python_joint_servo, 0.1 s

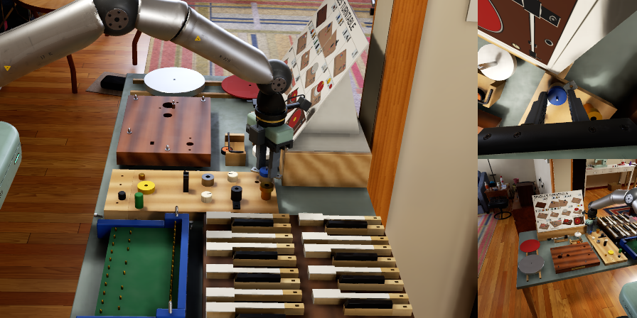R joints -7 58 5 65 -5 57 -20, 695 118 818, 0 0 -100, 55 -84 0, 33. Torso joints 484. Base. Camera 544 -1274 1673, 5 86 -51, 100 -3 5
arm.servo_j([-0.129, 1.012, 0.093, 1.133, -0.091, 0.998, -0.354])
arm.gripper.move(0.033)
torso.move(0.484)
base.move(0.000, 0.000, 0.000)

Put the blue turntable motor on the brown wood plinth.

arm.gripper.move(0.000)
